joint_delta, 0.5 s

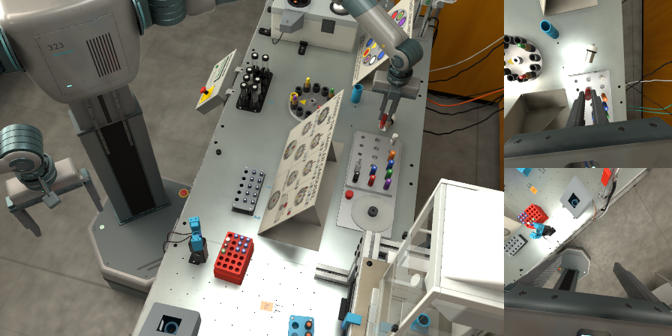R joints 109 41 -96 122 -74 88 -101, 493 -170 1304, 0 0 -100, 0 -100 0, 128. L joints 85 86 -107 71 -84 70 -58, 427 789 1068, 0 1 -100, 67 74 0, 15. Torso joints 941. Base. Camera 1128 -26 2254, -50 24 -83, 44 90 0

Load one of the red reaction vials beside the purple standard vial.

R499500502498500502499500 L529697490789407515606485 T499 B500500500
